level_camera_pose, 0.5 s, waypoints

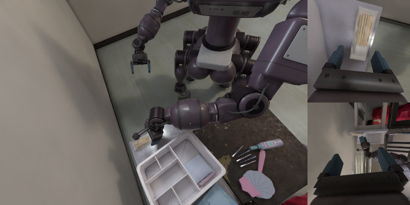R -178 644 627, 4 41 -91, 98 17 12, 94. L -119 705 223, -31 93 -18, -43 3 90, 74. Camera 1217, -13 85 51, 99 15 0
R455661407504541409598517512094 L470676306469593482457503590074

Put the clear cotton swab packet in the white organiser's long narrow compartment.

L468683305469594483460503592046
